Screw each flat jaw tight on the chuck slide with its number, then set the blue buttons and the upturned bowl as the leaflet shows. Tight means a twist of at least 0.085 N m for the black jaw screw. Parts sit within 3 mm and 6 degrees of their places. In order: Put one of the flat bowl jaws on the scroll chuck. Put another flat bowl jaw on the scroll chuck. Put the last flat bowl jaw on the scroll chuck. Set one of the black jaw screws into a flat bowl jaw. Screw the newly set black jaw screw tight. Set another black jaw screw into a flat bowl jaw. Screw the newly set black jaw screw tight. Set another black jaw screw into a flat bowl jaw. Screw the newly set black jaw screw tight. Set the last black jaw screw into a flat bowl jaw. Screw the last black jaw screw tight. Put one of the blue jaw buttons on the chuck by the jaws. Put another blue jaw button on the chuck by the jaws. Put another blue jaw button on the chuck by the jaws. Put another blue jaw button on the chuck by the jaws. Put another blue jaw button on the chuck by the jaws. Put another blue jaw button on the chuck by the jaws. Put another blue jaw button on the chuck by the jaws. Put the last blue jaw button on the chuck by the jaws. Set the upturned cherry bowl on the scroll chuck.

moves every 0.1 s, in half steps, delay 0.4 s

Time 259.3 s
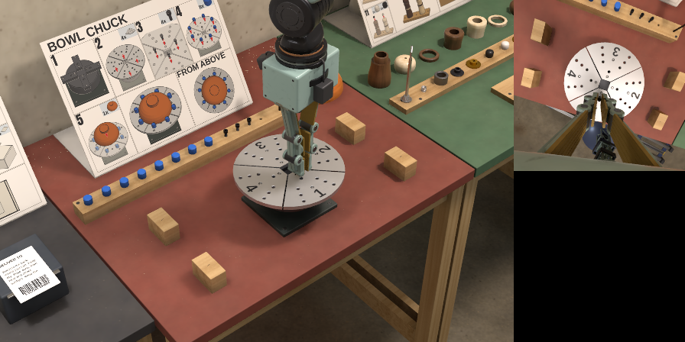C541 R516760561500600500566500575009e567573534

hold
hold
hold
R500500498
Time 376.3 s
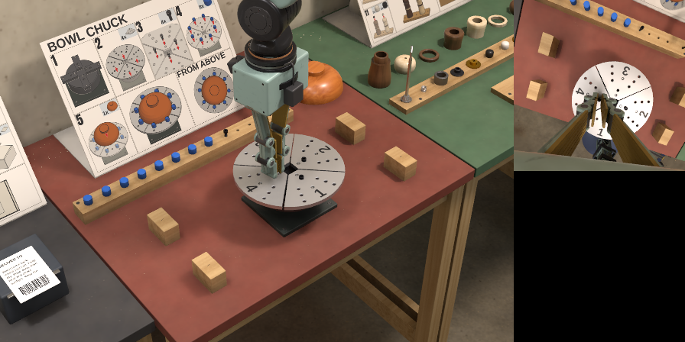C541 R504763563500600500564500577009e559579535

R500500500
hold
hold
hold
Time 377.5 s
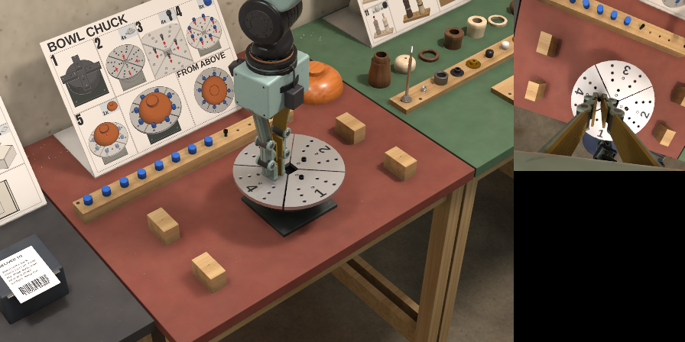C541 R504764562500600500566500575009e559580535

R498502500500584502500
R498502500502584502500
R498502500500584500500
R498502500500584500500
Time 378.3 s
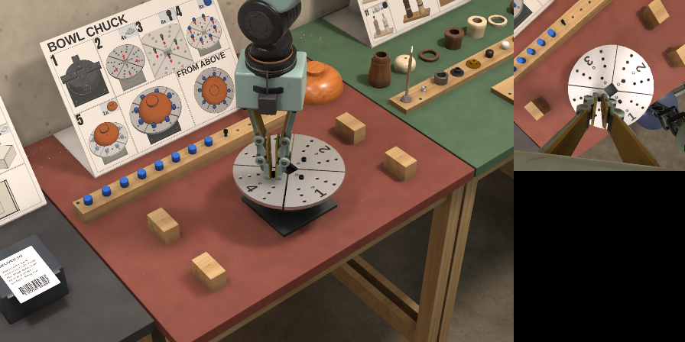C541 R504764562501600500596499471009e558580535

R496502501500584502500
R496502501503584504500
R496502501500584502500
R496502501498584500500
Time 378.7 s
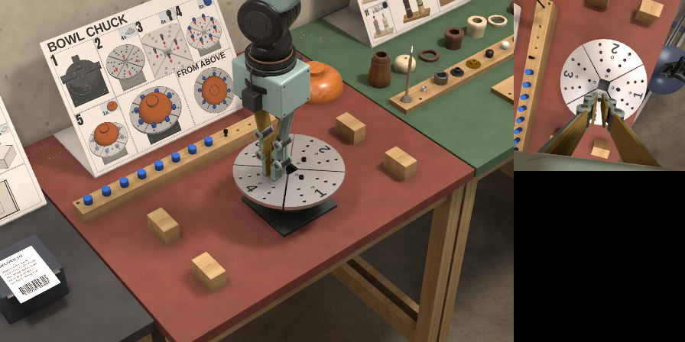C541 R504764563502600500562499421009e558580536

R498502500500584500500
R498502500502584502500
R498502500500584502500
R498502500498584502500
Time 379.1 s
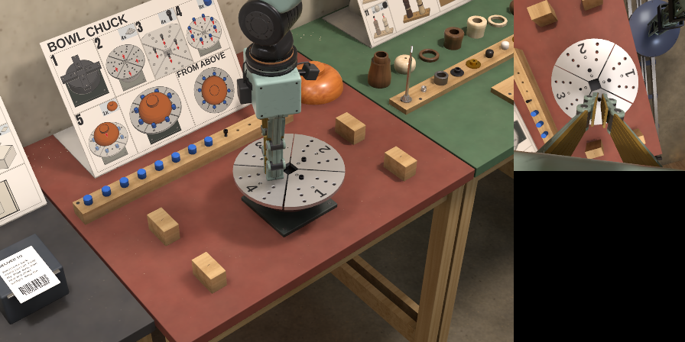C541 R503765563501600500505500400009e558580535

R498502500500584500500
R500502500502584500500
R498502500500584500500
R498500500498584502500
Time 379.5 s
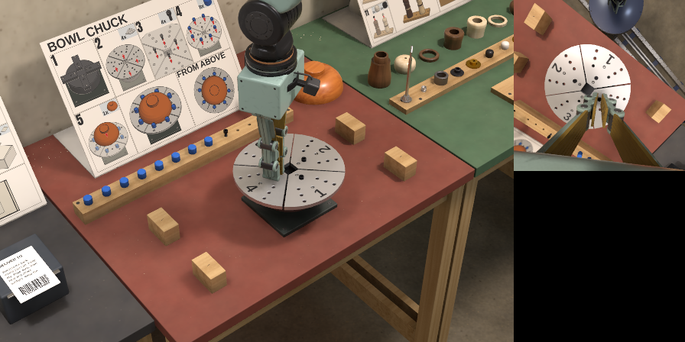C541 R503765563501600500447500415009e559580536

R498500500500584502500
R498500500502584502500
R498500500500584500500
R498500500498582500500
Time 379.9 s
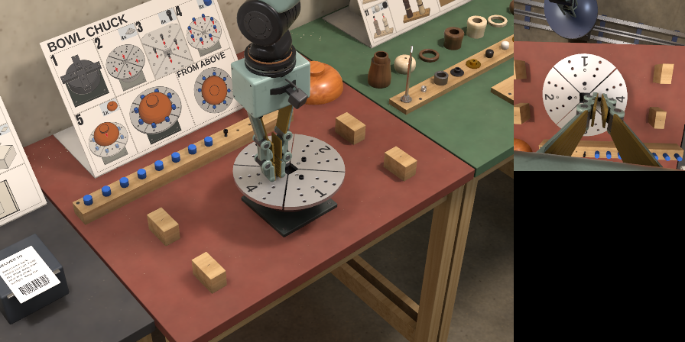C541 R504765563501600499408501461009e558580536

R498500500498584502500
R498500500502584502500
R498500500502584502500
R498500500500584500500
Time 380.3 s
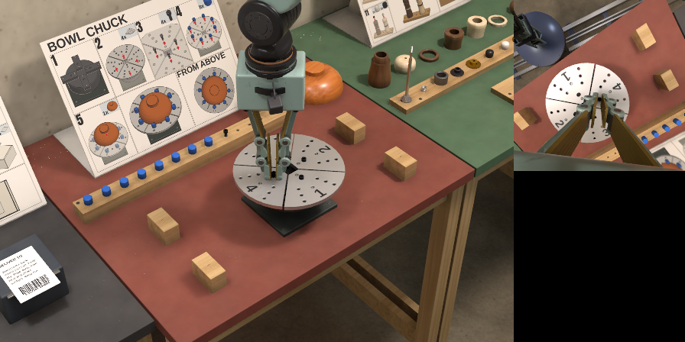C541 R504765563501600499402501521009e558580536

R498500500498584500500
R498500500500584502500
R498500500500584502500
R498500500500584502500
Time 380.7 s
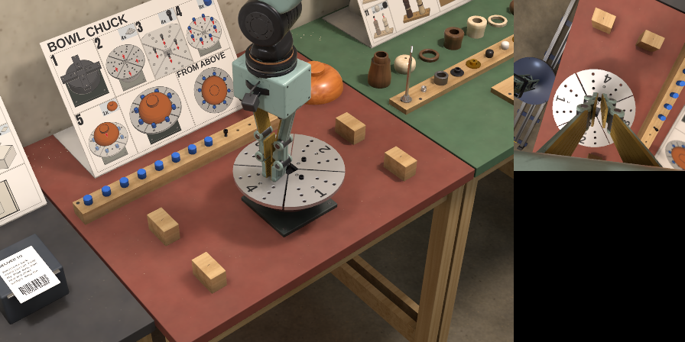C541 R504765563500600500433500574009e558580535

R498500500500582500500
R498500500500574500500
R498500500500542500500
R498500500500514502500
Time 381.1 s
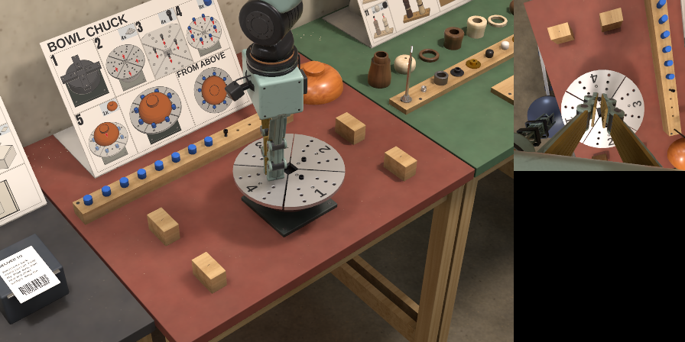C541 R504765563500600500487500599009e559580536

hold
hold
R498500500500500500515
R498500500500498500507
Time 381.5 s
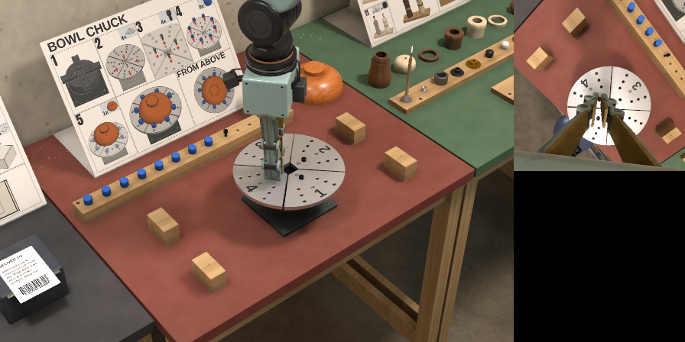C541 R504765562500600500522500598009e558580536

hold
R498500500
R498500500500490500500
R500500500500460500500
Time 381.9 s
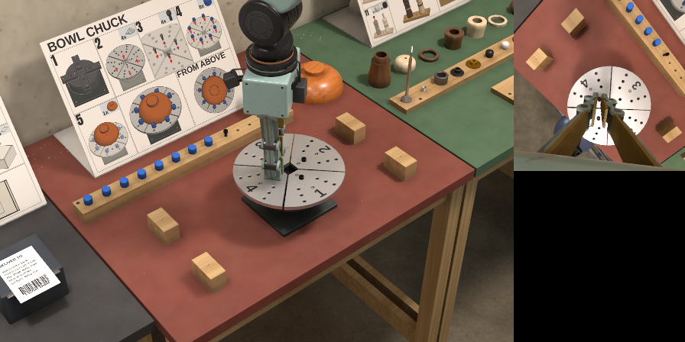C541 R504765562500600500522500598014e559580535

R500500500500430500500
R500500502500418500500
R500500502500416500500
R500500500500416500500
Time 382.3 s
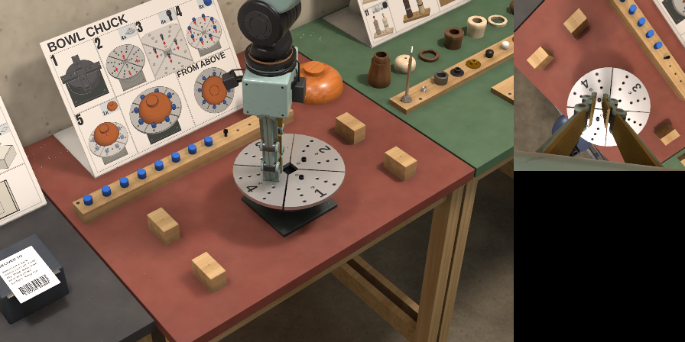C541 R504765563500600500509500600016e558580535

R500498500500416500500
R500500500500416500500
R500500500500418498500
R500500500500418498500
